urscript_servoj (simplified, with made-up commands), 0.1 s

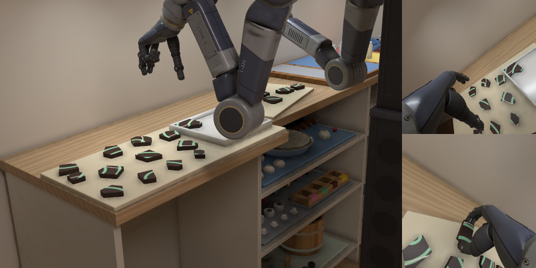R joints 20 21 -8 91 5 -73 -4, 546 -299 86, 1 0 -100, 99 -14 1, 54, tips 15 12 125, 24 81 125, 6 82 125, -10 41 58, -22 41 52. L joints 26 21 -13 132 13 -115 -3, 398 248 233, 0 0 -100, -100 0 0, 96, tips 15 12 123, 23 -106 124, 6 -106 125, -10 -40 66, -21 -39 60. Torso joints 695. Base. Camera -543 1140 532, 64 -69 -34, -74 -67 -4
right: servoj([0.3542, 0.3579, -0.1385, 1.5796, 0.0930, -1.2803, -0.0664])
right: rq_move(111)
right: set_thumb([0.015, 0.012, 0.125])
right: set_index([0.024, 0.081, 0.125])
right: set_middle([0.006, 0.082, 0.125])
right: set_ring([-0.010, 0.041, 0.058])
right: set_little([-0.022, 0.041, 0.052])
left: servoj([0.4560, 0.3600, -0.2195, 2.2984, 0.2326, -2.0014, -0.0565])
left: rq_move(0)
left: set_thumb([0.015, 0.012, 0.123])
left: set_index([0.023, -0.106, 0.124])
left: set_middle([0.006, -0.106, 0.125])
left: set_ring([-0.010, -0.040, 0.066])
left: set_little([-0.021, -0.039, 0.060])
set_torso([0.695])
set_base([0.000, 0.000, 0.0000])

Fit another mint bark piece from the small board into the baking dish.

right: servoj([0.2705, 0.3215, -0.1791, 1.6425, 0.0257, -1.3142, 0.0491])
right: rq_move(151)
right: set_thumb([0.015, 0.020, 0.124])
right: set_index([0.023, 0.077, 0.125])
right: set_middle([0.006, 0.078, 0.125])
right: set_ring([-0.011, 0.042, 0.058])
right: set_little([-0.021, 0.041, 0.052])
left: set_ring([-0.010, -0.040, 0.067])
left: set_little([-0.020, -0.039, 0.060])
